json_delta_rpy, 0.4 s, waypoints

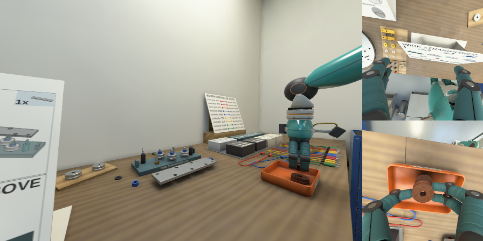R 213 -564 43, 0 0 -100, -10 99 0, 31, tips 0 -26 129, 12 23 131, -12 22 131. L 487 283 377, 0 0 -100, 0 -100 0, 126, tips 0 75 145, 12 -74 147, -12 -74 147. Base. Head -41 2. Camera 175 -60 200, 75 -66 -4, -66 -75 0

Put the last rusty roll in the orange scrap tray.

{"right": {"position": {"x": 11.5, "y": 0.9, "z": -0.1}, "grip": 0.13, "thumb": {"thumb_x": 0.0, "thumb_y": 7.5, "thumb_z": -2.6}, "index": {"index_x": 0.0, "index_y": -7.9, "index_z": -2.5}, "middle": {"middle_x": 0.0, "middle_y": -6.9, "middle_z": -2.5}}, "left": {"position": {"x": 0.1, "y": 0.0, "z": -0.1}}, "base": {"forward": -0.1, "left": -0.1, "turn_left": 0.0}, "head": {"pan": 0.1, "tilt": 0.0}}
